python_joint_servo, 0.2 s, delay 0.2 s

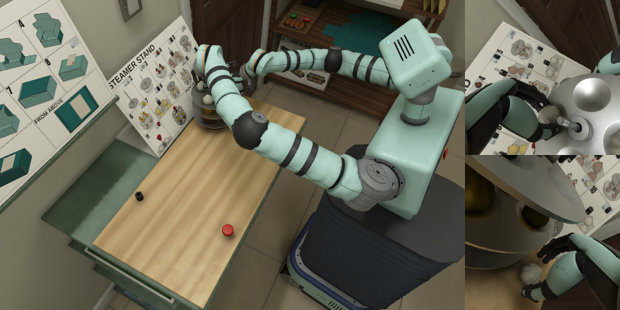R joints 85 26 -52 74 70 -94 79, 663 -9 893, 0 0 -100, 99 13 0, 47, tips 13 9 105, 20 69 105, 5 69 106. L joints 116 47 -94 63 118 -60 36, 710 111 1005, 0 0 -100, -92 38 0, 27, tips 13 -19 104, 21 -59 105, 5 -59 105. Torso joints 167. Base. Camera 126 767 1795, 33 -49 -81, -81 -58 1
right.servo_j([1.491, 0.459, -0.904, 1.285, 1.223, -1.644, 1.380])
right.gripper.move(0.047)
right.move_thumb(0.013, 0.009, 0.105)
right.move_index(0.020, 0.069, 0.105)
right.move_middle(0.005, 0.069, 0.106)
left.servo_j([2.028, 0.815, -1.646, 1.091, 2.053, -1.056, 0.620])
left.gripper.move(0.027)
left.move_thumb(0.013, -0.019, 0.104)
left.move_index(0.021, -0.059, 0.105)
left.move_middle(0.005, -0.059, 0.105)
torso.move(0.167)
base.move(0.000, 0.000, 0.000)

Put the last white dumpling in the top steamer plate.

right.servo_j([1.475, 0.455, -0.910, 1.285, 1.202, -1.624, 1.377])
right.gripper.move(0.031)
right.move_thumb(0.013, 0.019, 0.105)
right.move_index(0.020, 0.061, 0.105)
right.move_middle(0.005, 0.060, 0.105)
left.servo_j([2.025, 0.815, -1.646, 1.094, 2.050, -1.052, 0.621])
left.gripper.move(0.033)
left.move_thumb(0.012, -0.016, 0.104)
left.move_index(0.021, -0.062, 0.105)
left.move_middle(0.005, -0.062, 0.105)
